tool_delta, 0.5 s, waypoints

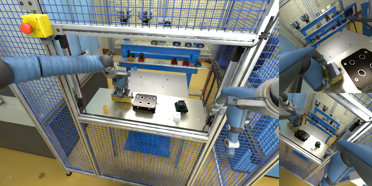R 300 417 347, 0 100 0, 20 0 98, 154, tips 27 -18 196, 41 167 199, 11 168 200, -18 64 113. L -118 601 808, 0 100 -1, -17 0 -99, 46, tips 26 -40 197, 41 -112 200, 12 -111 199, -19 -69 90. Camera 1607, 0 60 80, 100 0 0

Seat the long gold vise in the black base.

R534521493500508500477t500515502i500480501m500484500r500501494 L499505510500499500504t500503500i500497500m500497500r500500500
